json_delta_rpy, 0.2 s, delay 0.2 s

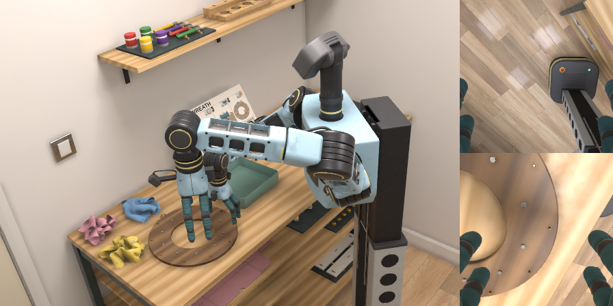R 400 -141 124, 2 4 -100, -89 46 0, 91, tips 19 -55 133, 19 52 133, -19 52 133, -19 -52 133. L 452 357 525, 0 0 -100, 0 -100 0, 112, tips 19 66 131, 19 -66 131, -19 -66 131, -19 66 131. Base. Camera 396 1271 1242, -3 -85 -53, -99 10 -10

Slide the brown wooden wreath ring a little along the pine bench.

{"right": {"position": {"x": 0.1, "y": -1.9, "z": -7.4}, "rotation": {"roll": -0.6, "pitch": 0.2, "yaw": 0.5}, "grip": 0.93}}
